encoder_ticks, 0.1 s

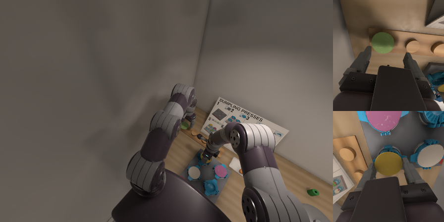R joints -37 54 14 89 -1 22 126, 402 65 88, 0 -1 -100, -100 -3 0, 69. L joints 14 65 8 72 0 35 -20, 536 306 84, -1 -1 -100, -11 -99 1, 84. Torso joints 809. Base. Camera 3 53 882, 50 42 -76, 65 -76 0
1630,2667,2209,3065,2035,2297,3483,69,2206,2791,2142,2862,2052,2450,1818,84,809,0,0,2048

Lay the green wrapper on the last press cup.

1620,2674,2206,3055,2050,2305,3513,66,2224,2826,2130,2820,2050,2465,1853,84,809,0,0,2048
